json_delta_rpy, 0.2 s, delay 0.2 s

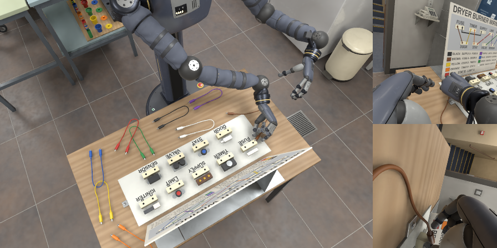R 639 40 32, 35 -78 -52, 91 42 -2, 13, tips 15 27 124, 15 66 125, 7 44 74, -10 41 66, -21 39 60. L 539 236 140, -15 -79 -59, -96 25 -9, 96, tips 15 12 123, 21 -106 124, 4 -106 125, -13 -107 122, -28 -104 102. Camera 941 -442 1131, -42 20 -89, 51 86 -4

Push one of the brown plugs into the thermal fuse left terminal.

{"right": {"grip": 0.06, "thumb": {"thumb_x": 0.0, "thumb_y": 5.0, "thumb_z": 0.1}, "index": {"index_x": 0.3, "index_y": -3.7, "index_z": 0.0}}}
